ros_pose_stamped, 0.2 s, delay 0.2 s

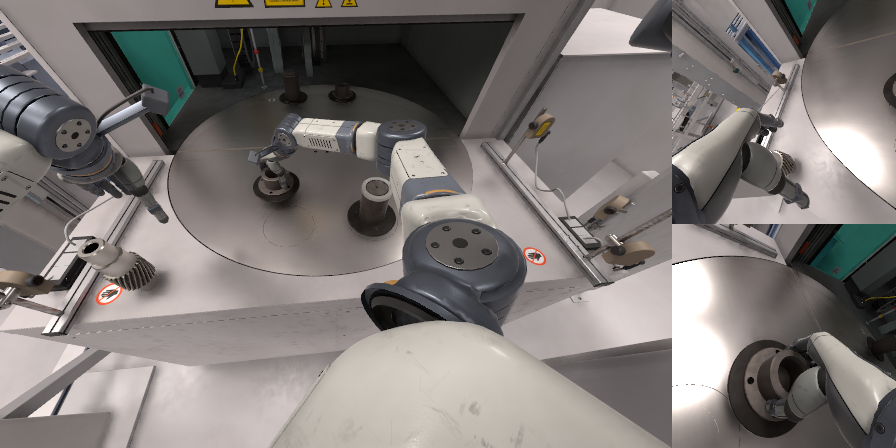R 583 -349 74, 0 0 -100, 100 0 0, 67, tips 14 9 125, 21 91 127, 4 91 125, -12 89 122, -28 90 109. L 530 -52 255, 0 0 -100, -100 0 0, 96, tips 15 12 123, 21 -106 124, 4 -106 125, -13 -107 122, -28 -104 102. Camera 89 -58 552, 39 -46 -80, -77 -64 0
right_pose: {position: {x: 0.5826, y: -0.3488, z: 0.0740}, orientation: {x: 0.706, y: 0.708, z: -0.001, w: 0.002}}
right_gripper: {position: 0.0675}
right_thumb: {thumb_x: 0.0145, thumb_y: 0.0088, thumb_z: 0.1247}
right_index: {index_x: 0.0208, index_y: 0.0913, index_z: 0.1269}
right_middle: {middle_x: 0.0038, middle_y: 0.0912, middle_z: 0.1252}
right_ring: {ring_x: -0.0122, ring_y: 0.0887, ring_z: 0.1215}
right_little: {little_x: -0.0280, little_y: 0.0900, little_z: 0.1090}
left_pose: {position: {x: 0.5296, y: -0.0523, z: 0.2553}, orientation: {x: 0.708, y: -0.706, z: -0.001, w: 0.001}}
left_gripper: {position: 0.0960}
left_thumb: {thumb_x: 0.0150, thumb_y: 0.0120, thumb_z: 0.1231}
left_index: {index_x: 0.0211, index_y: -0.1056, index_z: 0.1242}
left_middle: {middle_x: 0.0040, middle_y: -0.1062, middle_z: 0.1253}
left_ring: {ring_x: -0.0126, ring_y: -0.1069, ring_z: 0.1215}
left_little: {little_x: -0.0282, little_y: -0.1044, little_z: 0.1022}

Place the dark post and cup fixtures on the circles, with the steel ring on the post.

right_pose: {position: {x: 0.5555, y: -0.3336, z: 0.0775}, orientation: {x: 0.706, y: 0.708, z: -0.001, w: 0.002}}
right_gripper: {position: 0.0527}
right_thumb: {thumb_x: 0.0173, thumb_y: 0.0525, thumb_z: 0.1133}
right_index: {index_x: 0.0200, index_y: 0.0744, index_z: 0.1280}
right_middle: {middle_x: 0.0046, middle_y: 0.0707, middle_z: 0.1221}
right_ring: {ring_x: -0.0122, ring_y: 0.0885, ring_z: 0.1215}
left_pose: {position: {x: 0.5288, y: -0.0518, z: 0.2559}, orientation: {x: 0.708, y: -0.706, z: 0.000, w: 0.000}}
